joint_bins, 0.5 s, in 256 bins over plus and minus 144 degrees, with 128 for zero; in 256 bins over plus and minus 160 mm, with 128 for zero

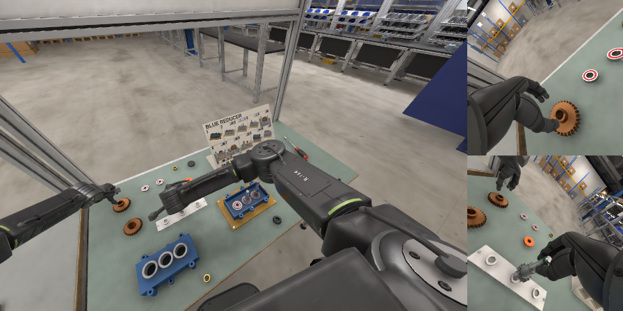R joints 72 7 -106 90 28 -69 90, 506 86 985, 7 -1 -100, 98 21 7, 6, tips 13 29 105, 20 49 106, 5 47 106, -8 36 47, -18 35 43. L joints 71 42 -106 61 53 -31 60, 644 349 932, 0 0 -100, -98 -20 0, 42, tips 13 -12 105, 20 -67 105, 5 -67 105, -9 -33 55, -18 -33 50. Torso joints 892. Base. Head -20 45. Camera 132 -26 1563, 66 -24 -71, -34 -94 0

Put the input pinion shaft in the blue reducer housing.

130 135 127 136 128 128 129 0 128 128 128 128 128 128 128 128 128 128 128 128 128 128 128 128 128 128 128 128 128 128 132 128 128 128 128 128 128 128 128 128 128 128 128 128 128 128 127 128 128 128 128 128
